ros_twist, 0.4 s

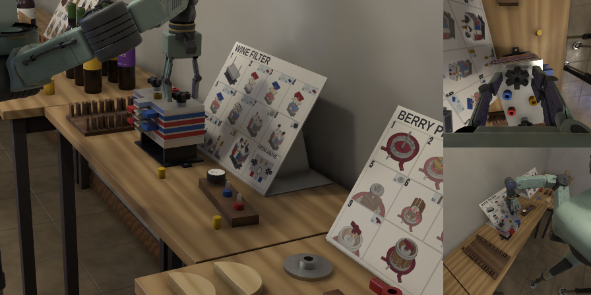R 604 128 184, 0 0 -100, -95 -31 0, 57. Base. Camera 664 -1549 655, 2 94 -34, 100 -1 3

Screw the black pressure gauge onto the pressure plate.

twist: {linear: {x: 0.003, y: -0.004, z: 0.101}, angular: {x: 0.00, y: 0.00, z: 0.07}}
gripper: {position: 0.060}
cmd_vel: {linear: {x: 0.000, y: 0.000}, angular: {z: 0.000}}
